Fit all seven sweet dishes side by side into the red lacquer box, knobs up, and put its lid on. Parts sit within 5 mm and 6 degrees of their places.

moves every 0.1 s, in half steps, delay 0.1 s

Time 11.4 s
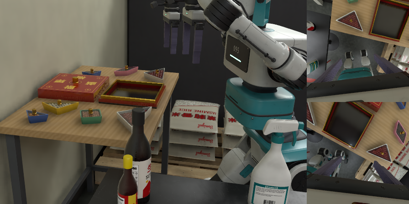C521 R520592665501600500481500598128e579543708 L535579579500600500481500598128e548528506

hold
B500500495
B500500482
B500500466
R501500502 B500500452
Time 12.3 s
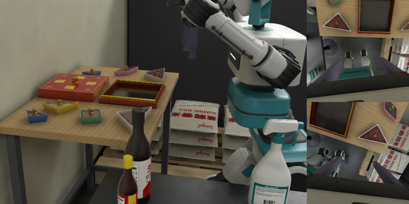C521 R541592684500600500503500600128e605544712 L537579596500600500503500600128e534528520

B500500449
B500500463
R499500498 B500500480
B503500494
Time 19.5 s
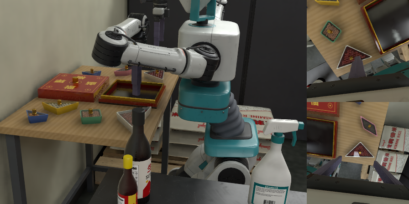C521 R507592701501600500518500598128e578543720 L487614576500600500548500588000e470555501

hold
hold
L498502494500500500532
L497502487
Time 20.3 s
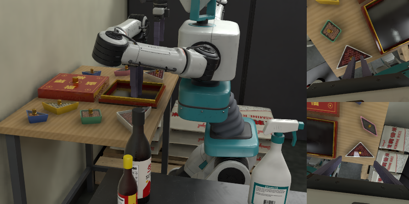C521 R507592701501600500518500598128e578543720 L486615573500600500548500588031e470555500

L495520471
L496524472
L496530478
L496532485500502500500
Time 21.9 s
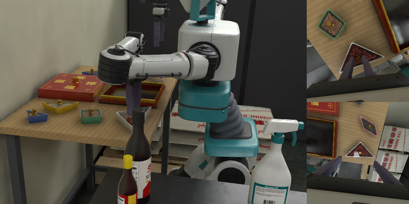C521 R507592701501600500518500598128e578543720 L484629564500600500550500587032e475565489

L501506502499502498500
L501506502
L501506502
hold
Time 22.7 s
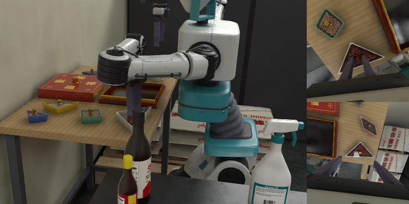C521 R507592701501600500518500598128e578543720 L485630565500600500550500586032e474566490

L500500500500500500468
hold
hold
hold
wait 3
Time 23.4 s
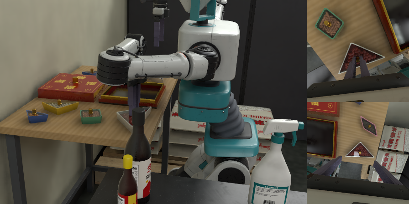C521 R507592701501600500518500598128e578543720 L485630565500600500550500586014e474566490

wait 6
L500498500
Le502490499
L500496500
L500494500
L500492500
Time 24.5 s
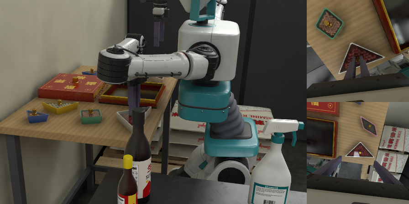C521 R507592701501600500518500598128e578543720 L485630565500600500550500586014e474564490

hold
L500494500
hold
L500496500
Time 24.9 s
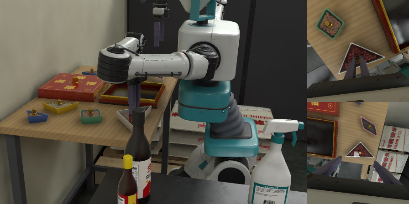C521 R507592701501600500518500598128e578543720 L485629565500600500550500586014e474564490

L500496500
hold
hold
hold
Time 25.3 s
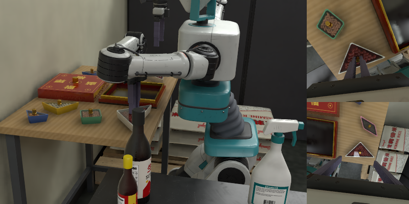C521 R507592701501600500518500598128e578543720 L485629565500600500550500586014e474564490

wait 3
L500496500
L500494500
L500490500
L500488500
L500482500
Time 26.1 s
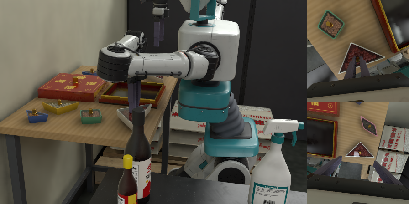C521 R507592701501600500518500598128e578543720 L485627565500600500550500586014e474563490

L500478500
L500472500
L501468502
L502464506
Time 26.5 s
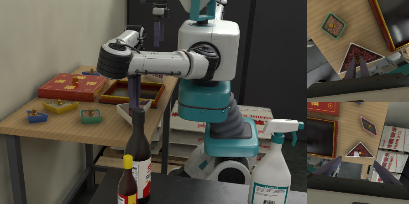C521 R507592701501600500518500598128e578543720 L485622565500600500550500586014e475561490

L505466514
L505474526
L505482536500498500500
L508488539
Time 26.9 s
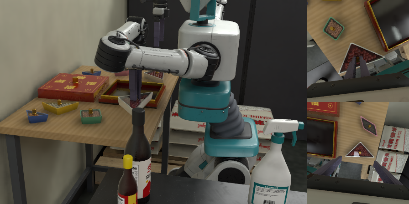C521 R507592701501600500518500598128e578543720 L486616568500600500550500586014e473557494

L509492541500498500500
L509494541e486482544
L509494541500498500500
L511494540501496502500
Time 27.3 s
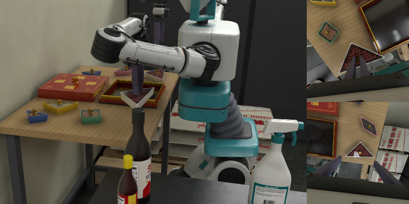C521 R507592701501600500518500598128e578543720 L488614578500600499549501587014e469554505

L509496541
L509498541502498499500
L509496541
L510496543500498500500
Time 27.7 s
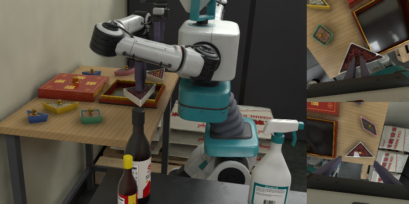C521 R507592701501600500518500598128e578543720 L490614587500600499547500588014e466552515

L510496543501496502500
L510498543
L509498541502498499500
L509500541502498499500
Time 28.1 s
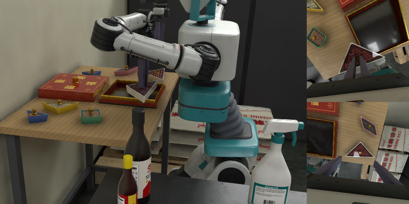C521 R507592701501600500518500598128e578543720 L492613596500600500545500589014e465550525

L509500541500496500500
L508498542e504488545
L508498542e505490542
L509500541503498500500e505494539
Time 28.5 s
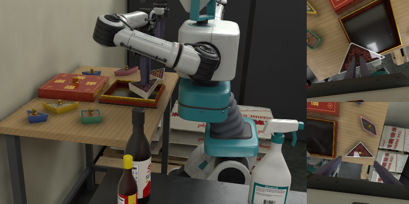C521 R507592701501600500518500598128e578543720 L494613606500600499543501590014e466549536

L508500539503496500500
L506500541
L506500541500498500500
L508502539
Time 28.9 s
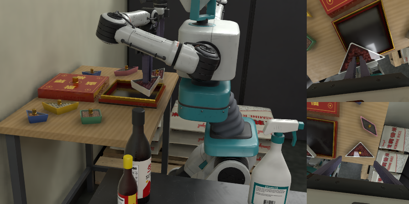C521 R507592701501600500518500598128e578543720 L496614615500600500542500591014e467548544

L509504538500498500500
L509506538
L509508538
L510508535
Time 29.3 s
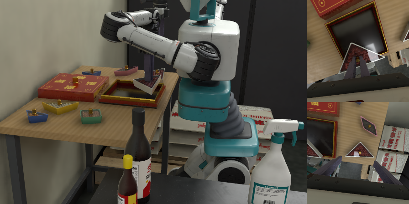C521 R507592701501600500518500598128e578543720 L498615624500600499540500591014e469549553

L508510529503498500500
L506512524
L504514518500500500500
L502512509
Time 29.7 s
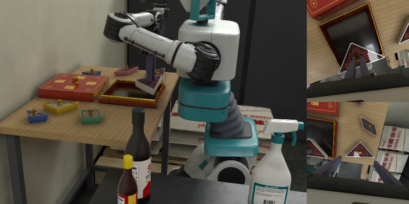C521 R507592701501600500518500598128e578543720 L499618630500600500540500592014e471550560

L500506503
L500502500
hold
hold
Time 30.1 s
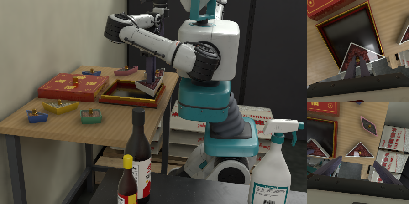C521 R507592701501600500518500598128e578543720 L499620631500600500540500592014e471551561

hold
L500500500
L501502502
L501506502
L500508500
L500508500
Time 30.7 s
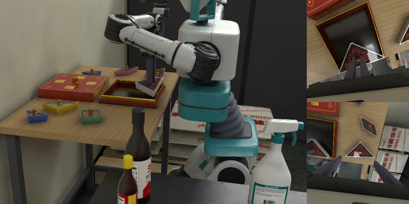C521 R507592701501600500518500598128e578543720 L500621631500600500540500592014e471552561

L500508500
L502510499
L502510499
L500508500
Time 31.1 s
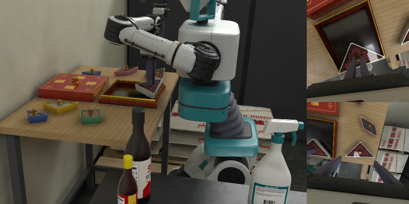C521 R507592701501600500518500598128e578543720 L500623631500600500540500592014e471553561

L500508500
L500510500
L500510500
L500508500
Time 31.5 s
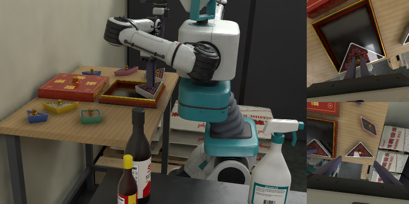C521 R507592701501600500518500598128e578543720 L500625631500600500540500592014e470554562

L500508500
L502508499
L502508499
L500506500
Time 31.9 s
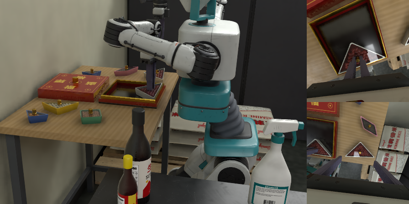C521 R507592701501600500518500598128e578543720 L500628631500600500540500592014e470555562

L500504500
L500498500
hold
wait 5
L500500503
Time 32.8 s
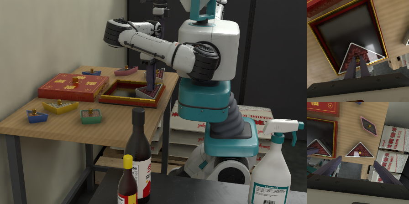C521 R507592701501600500518500598128e578543720 L500628631500600500540500592014e470555562

hold
L500502500
hold
hold
L500498500
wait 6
L500500497
hold
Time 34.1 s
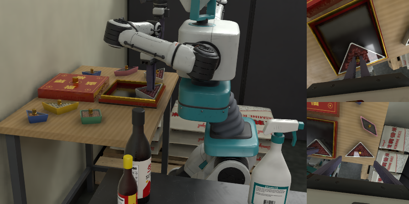C521 R507592701501600500518500598128e578543720 L500628631500600500540500592014e470555562

L500502500
L500502500
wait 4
L500498500
hold
hold
hold
L500500500500500500515
L500500500500500500514
hold
hold
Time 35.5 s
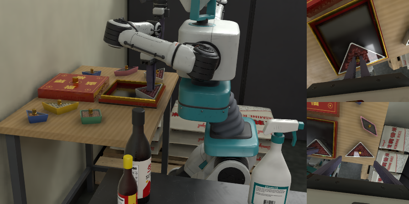C521 R507592701501600500518500598128e578543720 L500628631500600500540500592014e470555562

hold
hold
hold
hold
L500492500
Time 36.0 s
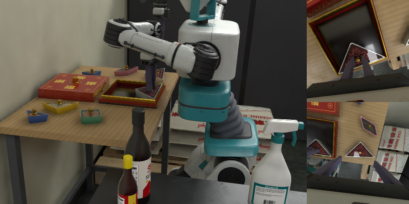C521 R507592701501600500518500598128e578543720 L500628631500600500540500592028e470555562

L500480503
L498464501
L495452496
L469458486500496500500
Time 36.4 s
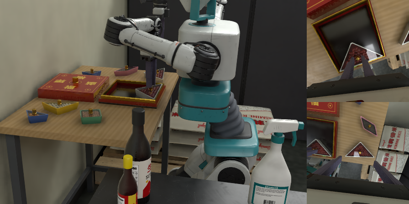C521 R507592701501600500518500598128e578543720 L499622631500600500540500592028e470553562

L445474475500490500500
L431486467500488500500
L430492466500486500500
L429496464500484500500
